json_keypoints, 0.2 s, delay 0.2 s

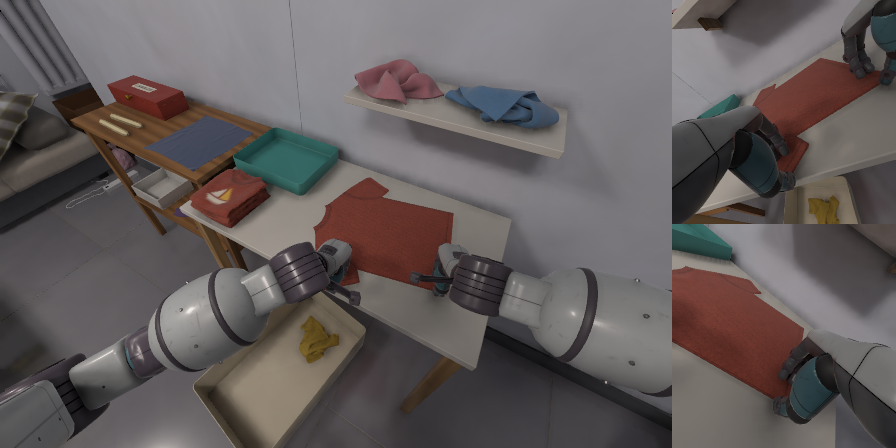R 625 -160 762, 7 -1 -100, 99 -12 7, 30, tips 21 33 153, 30 83 155, 6 83 155. L 580 91 763, 7 -1 -100, -99 12 -7, 30, tips 22 -33 154, 30 -83 155, 6 -83 154. Base. Head 12 48. Camera 215 16 1382, 66 14 -74, 21 -98 0
{"right": {"points": [617.4, -159.1, 881.8, 600.4, -157.2, 760.4, 650.1, -163.2, 763.7], "thumb": [21.1, 32.7, 152.9], "index": [29.7, 83.1, 154.7], "middle": [5.7, 83.4, 154.8]}, "left": {"points": [572.1, 92.8, 883.2, 555.7, 94.3, 761.7, 605.0, 88.2, 765.2], "thumb": [21.6, -33.1, 153.7], "index": [29.6, -83.2, 154.6], "middle": [5.9, -83.4, 154.1]}, "base": [0.0, 0.0, 0.000], "head": [0.209, 0.837]}

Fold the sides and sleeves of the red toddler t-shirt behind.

{"right": {"points": [617.4, -159.1, 879.0, 600.3, -157.3, 757.6, 650.3, -163.3, 760.9], "thumb": [22.1, 33.0, 153.8], "index": [29.7, 83.3, 154.7], "middle": [5.7, 83.4, 154.9]}, "left": {"points": [571.6, 92.9, 880.8, 554.8, 94.4, 759.3, 604.8, 88.2, 762.9], "thumb": [21.7, -33.1, 153.7], "index": [29.6, -83.4, 154.7], "middle": [6.0, -83.9, 154.4]}, "base": [-0.2, 0.1, 0.000], "head": [0.209, 0.838]}
